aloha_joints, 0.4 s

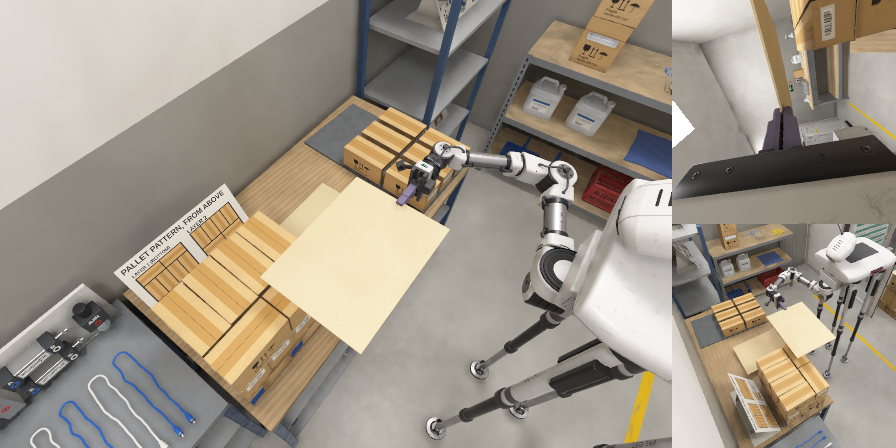R joints 76 97 -80 110 4 55 10, 674 60 1263, 1 100 -1, 0 -1 -100, 2. Torso joints 685. Base. Camera 439 670 2081, 34 -45 -83, -80 -60 0
[1.327, 1.692, -1.392, 1.914, 0.072, 0.961, 0.167, 0.02, 0.685, 0.000, 0.000, 0.000]

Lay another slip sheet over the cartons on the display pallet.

[1.327, 1.689, -1.392, 1.914, 0.073, 0.960, 0.166, 0.00, 0.685, 0.079, 0.075, 0.002]
